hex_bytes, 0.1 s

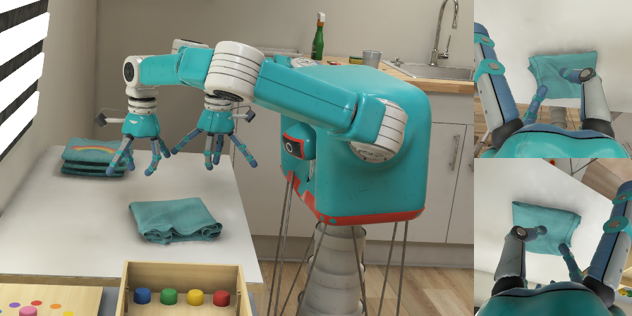R -18 448 1504, -1 100 1, -27 1 -96, 30, tips 0 -22 123, 96 0 109, 0 22 123, -95 0 109. L -177 454 1439, 0 100 0, -84 1 54, 30, tips 0 22 123, 96 0 108, 0 -22 124, -96 0 109. Base. Camera 1343, 2 28 96, 100 -8 0

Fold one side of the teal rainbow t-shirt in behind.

7DF7B57E9800800800BF88008008008008008008008008008008008007DA8467E4800800800C048008008008008008008008008007E48007EF800800800
